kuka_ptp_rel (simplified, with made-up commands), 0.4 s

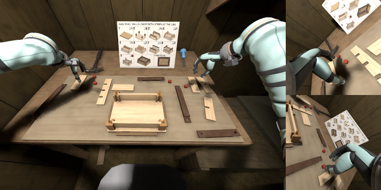R joints 54 59 -10 110 109 -113 51, 515 -251 181, 0 0 -100, 87 50 0, 22, tips 13 22 105, 20 56 106, 5 57 106. L joints 90 87 -76 111 91 -74 80, 547 317 141, 0 0 -100, -99 -12 0, 66, tips 12 0 105, 20 -79 105, 6 -79 105. Torso joints 224. Base. Head 1 42. Camera 153 1 463, 63 1 -77, 1 -100 0

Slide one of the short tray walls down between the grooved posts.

R: PTP_REL {A1 -0.01, A2 0.03, A3 0.01, A4 0.05, A5 0.02, A6 0.00, A7 0.04}
L: PTP_REL {A1 0.14, A2 -3.66, A3 -2.82, A4 -3.32, A5 -3.05, A6 -8.76, A7 19.16}
L: GRIP(66.6)
